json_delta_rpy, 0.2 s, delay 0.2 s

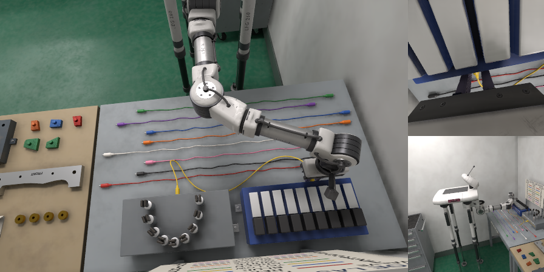R 743 387 53, 7 2 -100, 19 -98 0, 22. Base. Camera 945 106 824, -38 -10 -92, -10 99 -6

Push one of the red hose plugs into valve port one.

{"arm": {"position": {"x": -1.9, "y": -0.5, "z": 5.1}, "grip": 0.25}}
